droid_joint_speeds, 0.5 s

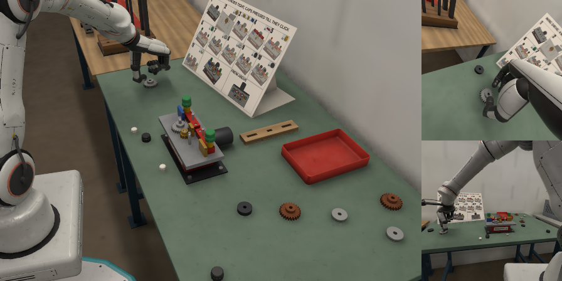R joints -60 24 100 -42 29 44, 424 568 29, 0 0 -100, 80 60 0, 16, tips 24 40 154, 24 93 156, 9 62 105, -14 57 93, -30 55 84. Torso joints 392. Base. Camera 358 -676 755, 17 75 -64, 98 -22 0

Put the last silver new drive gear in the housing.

[-0.02, 0.07, 0.00, -0.21, 0.03, 0.29, 0.88, 0.000, -0.005, 0.003, 0.001, 0.006, 0.004, 0.000, 0.000, 0.005, 0.000, 0.000, 0.004, 0.000, 0.000, 0.004, 0.000, 0.000, 0.000, 0.000]
